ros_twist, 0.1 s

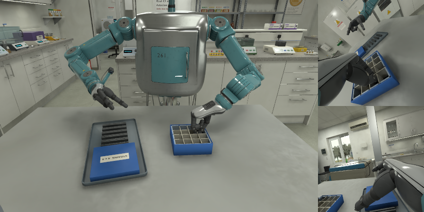R 550 -158 151, 29 83 -48, 93 -12 36, 71, tips 15 -11 123, 16 106 124, 6 44 75. L 518 126 40, 0 -13 -99, -26 96 -12, 0, tips 15 -40 124, 17 -53 126, 7 -44 65. Base. Camera 1146 47 438, -90 -9 -42, -10 99 0

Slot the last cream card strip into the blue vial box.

right_twist: {linear: {x: 0.030, y: -0.011, z: -0.011}, angular: {x: -0.09, y: 0.00, z: 0.00}}
right_gripper: {position: 0.067}
right_thumb: {thumb_x: 0.000, thumb_y: 0.071, thumb_z: 0.010}
right_index: {index_x: -0.008, index_y: -0.031, index_z: 0.010}
right_middle: {middle_x: 0.000, middle_y: 0.000, middle_z: 0.000}
left_twist: {linear: {x: 0.000, y: 0.000, z: 0.000}, angular: {x: 0.00, y: 0.00, z: 0.00}}
left_gripper: {position: 0.000}
left_thumb: {thumb_x: 0.005, thumb_y: 0.015, thumb_z: -0.003}
left_index: {index_x: -0.009, index_y: -0.011, index_z: -0.001}
left_middle: {middle_x: 0.000, middle_y: 0.000, middle_z: 0.000}
cmd_vel: {linear: {x: 0.000, y: 0.000}, angular: {z: 0.00}}
